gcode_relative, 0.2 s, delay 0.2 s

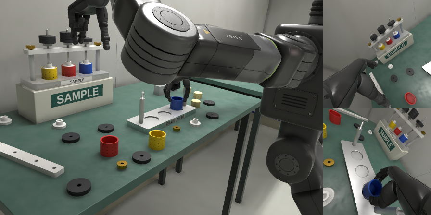R 468 -53 920, 0 0 -100, 76 65 0, 47, tips 15 13 124, 24 75 125, 6 75 125, -10 42 56, -22 42 51. L 471 389 1171, 0 0 -100, -100 0 0, 96, tips 15 12 123, 23 -106 124, 6 -106 125, -10 -40 66, -22 -39 60. Base. Camera -121 855 1272, 55 -76 -35, -78 -61 9

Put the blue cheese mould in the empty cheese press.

T1 G91 G1 X0.8 Y0.0 Z-4.4 A0.0 B0.0 C0.0 S32.0
